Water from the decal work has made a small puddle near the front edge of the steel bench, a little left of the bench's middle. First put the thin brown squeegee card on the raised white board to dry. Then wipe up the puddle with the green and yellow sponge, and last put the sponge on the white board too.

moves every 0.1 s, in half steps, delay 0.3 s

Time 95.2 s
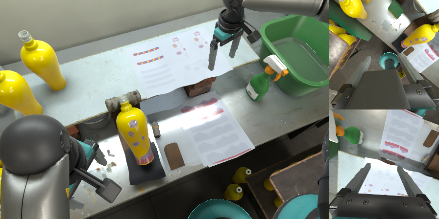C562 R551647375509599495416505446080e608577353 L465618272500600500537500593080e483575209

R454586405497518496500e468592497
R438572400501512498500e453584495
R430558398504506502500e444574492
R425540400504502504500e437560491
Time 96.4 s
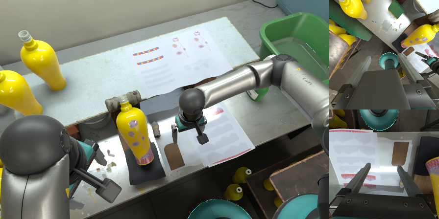C562 R522684322506600496405504470080e582620350 L465619272500600500537500593080e483575210

R492500489
hold
hold
R497508501499500502486
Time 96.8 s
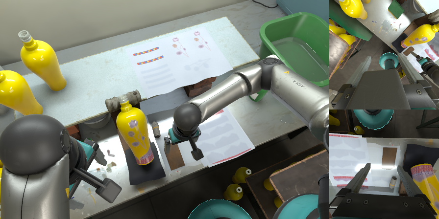C562 R517683314501600500405501468080e574622348 L465618272500600500538500593080e483575210

R496516500
R492532498
R487544496
R487550496
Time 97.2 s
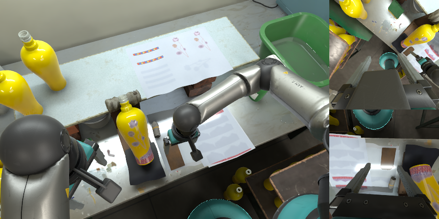C562 R516684313500600500405500468077e574622348 L465618272500600500537500593080e483575209

R491548496
R495540497
R496530498
R500518500
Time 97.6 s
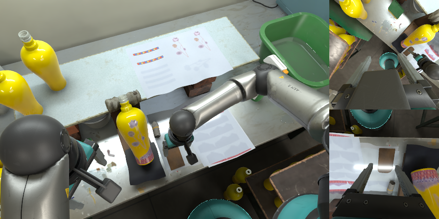C562 R514692313500600500405500468066e573626345 L465618272500600500537500593080e483575209

R500510500
hold
R500502500
hold
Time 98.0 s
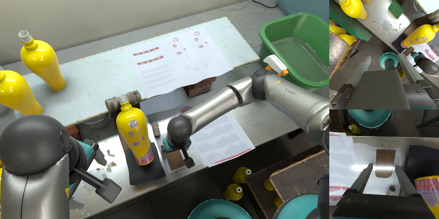C562 R513699312500600500405500468066e572628343 L465618272500600500537500593080e483575209

hold
hold
R498502499
R498504499
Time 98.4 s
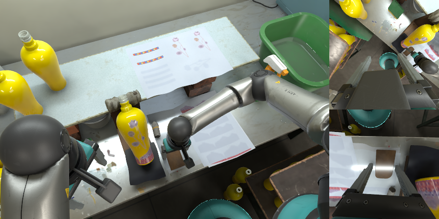C562 R513700312500600500405500468066e572629343 L465618272500600500537500593080e483575209

R498504499
R498506499
R500506500
R500506500
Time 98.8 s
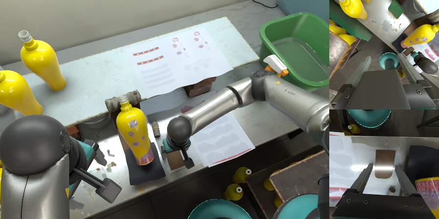C562 R513700312500600500405500468066e572629343 L465618272500600500537500593080e483575209

R500500500
hold
hold
hold
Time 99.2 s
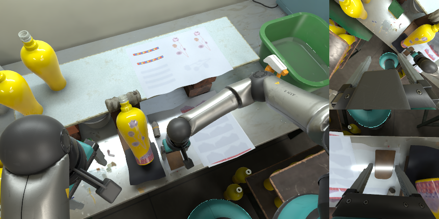C562 R512700312500600500405500468066e572629343 L465618272500600500537500593080e483575209

hold
hold
hold
hold
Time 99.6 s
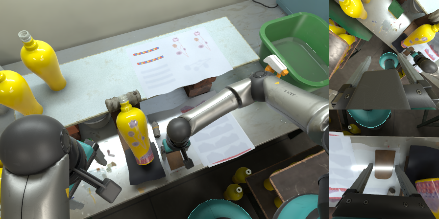C562 R512700312500600500405500468066e572629343 L465618272500600500537500593080e483575209

hold
R500500500500500500483
hold
hold
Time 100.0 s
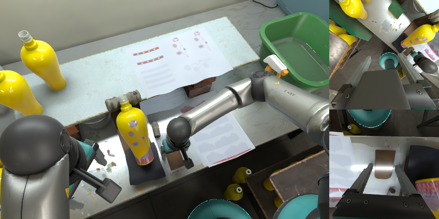C562 R512700312500600500405500468066e572629343 L465618272500600500537500593080e483575209

hold
hold
hold
R500500500500500500490
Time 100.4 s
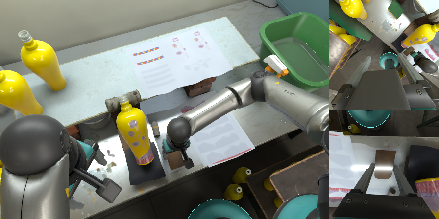C562 R512700312500600500405500468055e572629343 L465618272500600500537500593080e483575209

hold
hold
hold
hold
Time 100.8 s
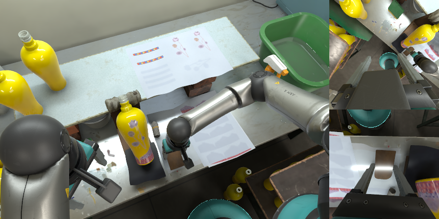C562 R512700312500600500405500468055e572629343 L465618272500600500537500593080e483575209

R500494500 L500498496
R502486501 L499496488e501490485
R505472507500496500500 L496494480e502482479
R512458513500494500500 L496492471e501486471
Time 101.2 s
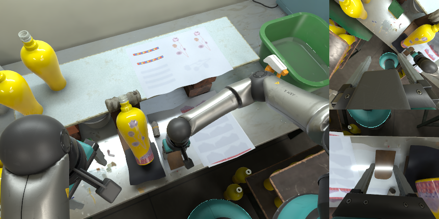C562 R512700312500600500405500468055e572629343 L465618272500600500537500593080e483575209

R519446525500488500500 L497490465e500490469
R527438536500480500500 L497490461e500496464
R536436549500472500500 L496488458
R541438561500468500500 L496488458
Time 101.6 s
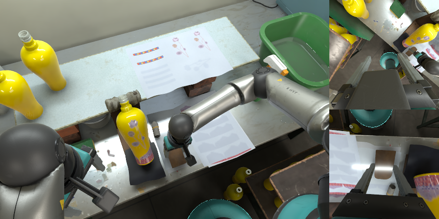C562 R514695314500600500406500466055e573626345 L464617269500600500538500593080e483572205

R546442565499466497500 L496488458e504486464
R544446564499464497500 L496488458e508482462
R545450567500464500500 L495488457e507486463
R548456569500464500500 L495488457
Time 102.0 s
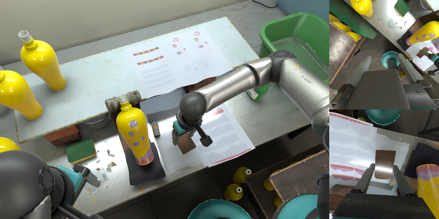C562 R521681324499600500414499449055e583616352 L463615260500600500537500593080e483572197

R551462572500464500500 L494488459
R552466575500464500500 L494490459
R551468577501464498500 L496490458
R549470581501464498500 L496490458
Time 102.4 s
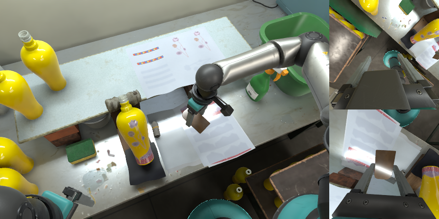C562 R531671338500600500430499428055e596603355 L463612251500600500538500593080e485569189

R549470581500464500500 L495490462e511492470
R550470579500464500500 L495490470e513484475
R550468579502462501500 L497494479e511486483
R551472577503462499500 L498496486
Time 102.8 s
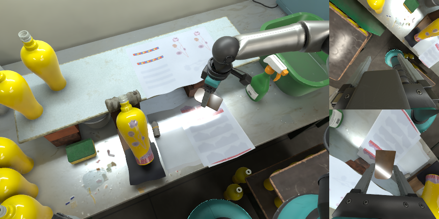C562 R541664355500600500452500412055e608591354 L461610242500600500537500593080e486569182

R550480579501464498500
R551490581500464500500
R553500582500464500500
R552508580501464498500
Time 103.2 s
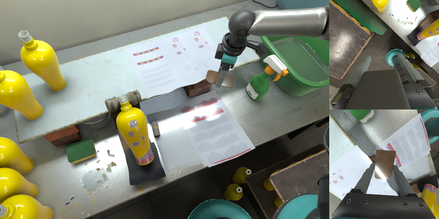C562 R552657371500600500477500403055e616584351 L461609237500600500538500593080e489567178

R549516581503462499500
R547524580502462501500
R546528579500464500500
R544530573501468498500
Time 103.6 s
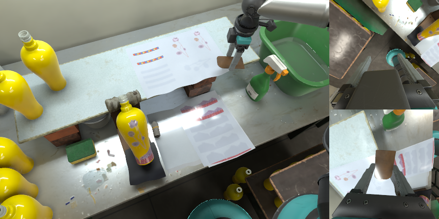C562 R563656389500600499503499400055e617582351 L461608236500600500538500593080e489567178

R535532560503474499500
R528532543503480499500
R518532527503486499500
R507526513
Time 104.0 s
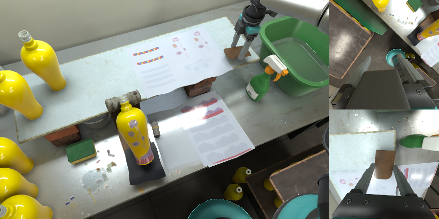C562 R573662406500600499529499404055e612588353 L461609237500600500537500593080e489567178

R501518503500498500500
R500508500
R498504499
hold
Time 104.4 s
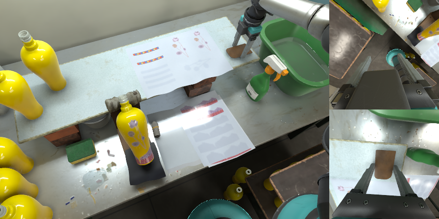C562 R577669412500600500538500408055e608593354 L461609237500600500537500593080e489567178

hold
R500502500500500500525
hold
R500500500
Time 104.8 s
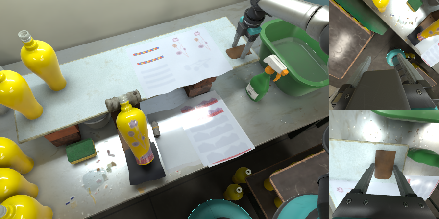C562 R577670412500600500539500408055e608593354 L461609236500600500537500593080e489567178

hold
hold
hold
R498496499
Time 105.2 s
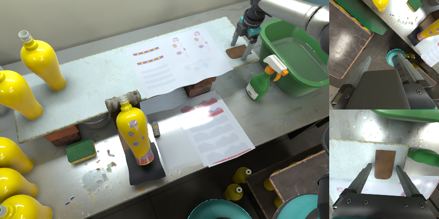C562 R577670412500600500539500408076e608593354 L461609236500600500537500593080e489567178

R498488499
R491474496504498502500
R479460492510496503500
R464448487520492505500
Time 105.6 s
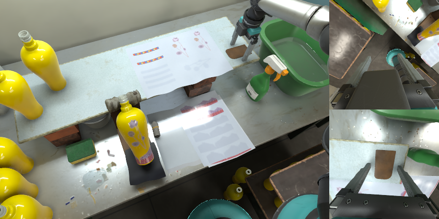C562 R577669412500600500539500408080e608593354 L461609236500600500537500593080e489567178

R445438479529486510500
R430434470536478513500
R421436465539474515500e544458475
R414442461540470518500
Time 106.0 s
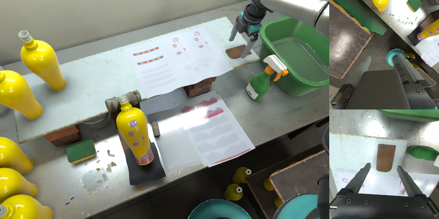C562 R573662410498600508541508409080e613587353 L461609237500600500537500593080e489567178

R410446457538466521500
R411450451535464524500
R409452445533464528500
R409454441530462529500
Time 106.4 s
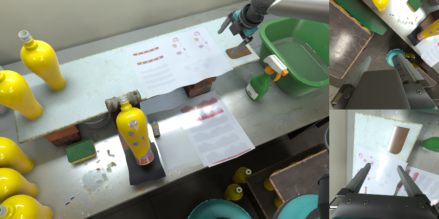C562 R557648404484593534554537425080e622577348 L461608236500600500537500593080e489567178

R407454440526460529500
R404458436525460530500
R403462431522460531500
R404466427520458532500
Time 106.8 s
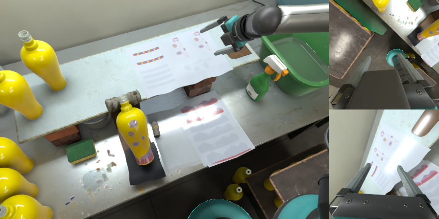C562 R537637392456576548561564453080e626574344 L461609236500600500537500593080e489567178

R409466432518456531500
R410468430519454530500
R409472427518454527500
R411476424519452525500
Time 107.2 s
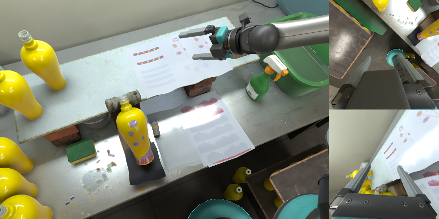C562 R517629378428555541554583483080e625577346 L461609236500600500537500593080e489567178

R414480426521452521500
R417482425521454520500
R419486426524454519500
R424488433526456515500
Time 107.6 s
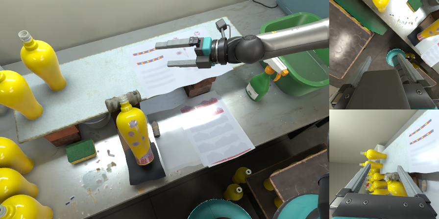C562 R498623362408535518537592511080e618585350 L461609236500600500537500593080e489567178

R433494442526460511500
R439496447528462507500
R440502445531462504500
R439510443535462502500e416482507
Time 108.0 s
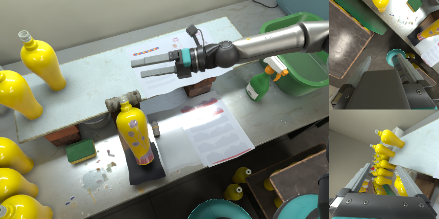C562 R481620346403521491517592536080e605593355 L461609236500600500537500593080e489567178

R439514443540462500500e410474502
R441516448541464498500e410466493 Le499500502
R444522452543468495500
R445526457547472492500
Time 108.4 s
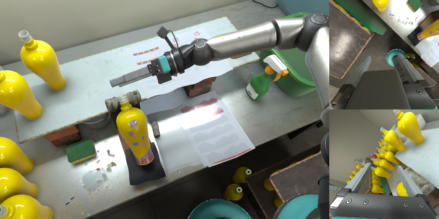C562 R467621334408523468499581559080e588592357 L461609237500600500537500593080e489567178

R448530461547474490500
R453530465548478488500
R455532469551482488500
R458532472552484486500
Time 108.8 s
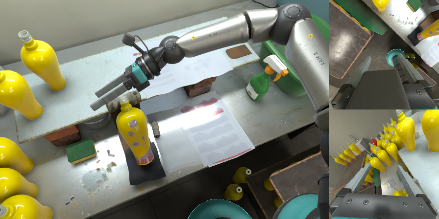C562 R455625324419538456484558580080e568584354 L461608237500600500537500593080e489567178

R460538478553486484500
R462540483551490483500
R461548485549494482500e421472416
R461556485545498482500e423500417
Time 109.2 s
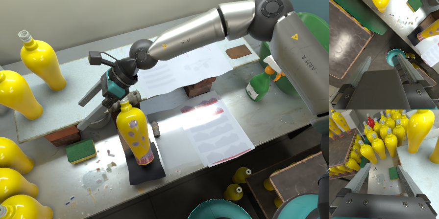C562 R445632317430560462475528593080e550572344 L461609236500600500537500593080e489567178

R460568487538504481500e429526419
R461574489530508481500e432554426
R466570492521510484500e449568441
R475560496513510487500e465568453
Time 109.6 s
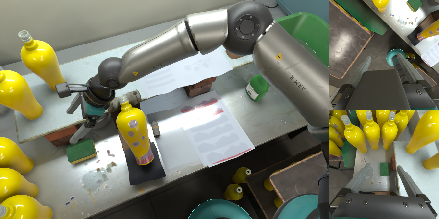C562 R437642313440579484471497596080e534566327 L461609236500600500537500593080e489567178

R487540500508508493500e479548471
R493526501504506496500e487532480
R497512501e494514490
Re496506498
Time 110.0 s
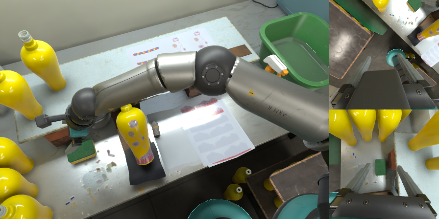C562 R430657312450587501475484596080e522579314 L461609236500600500537500593080e489567178

hold
hold
R500500500 L500502500
R500508500e500508500 L500510500e500508500
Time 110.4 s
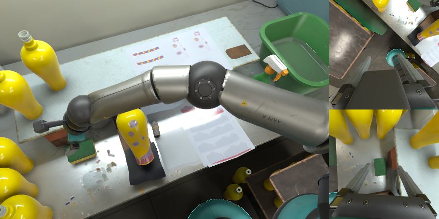C562 R429660312452588505477483596080e521584311 L461609236500600500537500593080e489567178

R500522500e500522500 L500522500e500522500
R500540500e500538500 L500536500e500536500
R500550500e500548500 L500548500e499546497
R500552500e498550499 L500554500e499548497
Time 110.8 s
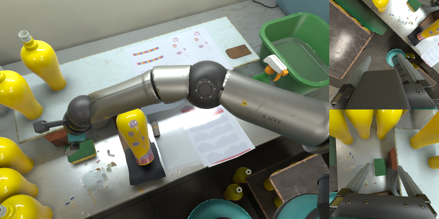C562 R429661312452588505478483596080e521584311 L461609237500600500537500593080e489567178

R500548500e498546499 L500550500e499546497
R500542500e500542500 L500542500e500540500
R500538500e500540500 L500538500e500538500
R500536500e500538500 L500536500e500538500
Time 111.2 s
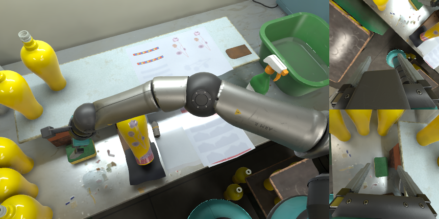C562 R429671312452588504477483596080e520594311 L461619236500600500537500593080e488576177

R500538500e500538500 L500538500e500538500
R500540500e500540500 L500540500e500540500
R500536500e500538500 L500534500e502538501
R500524500e502528501 L500522500e501532503
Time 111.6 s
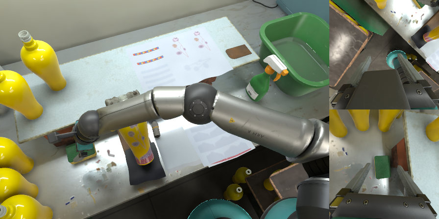C562 R429679312452588505477483596080e520602311 L461628236500600500537500593080e488585177

Re502510501
hold
L500500500
hold
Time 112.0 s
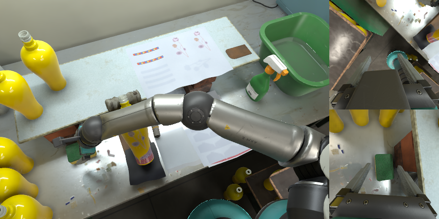C562 R429687312452588504477483596080e521610311 L461635236500600500538500593080e488593178

hold
R501506503
R502510505500498500500
R500518509e501528512
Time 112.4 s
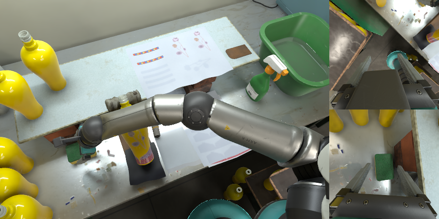C562 R429687312452588504477483596080e521610311 L461635237500600500538500593080e488593178

R499524511498498499500e504534509
R501530512498498499500e501536503 Le500504500
R499530506498498499500e500538500
R500528504e500528496
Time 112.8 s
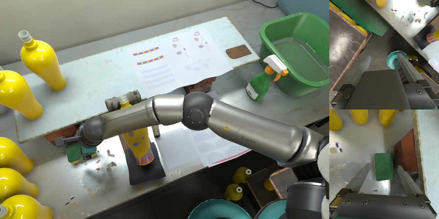C562 R429688313452588504476483596080e521612313 L461635236500600500537500593080e488593178

R500522504e500520496
R500514500
R502512501
R500506500
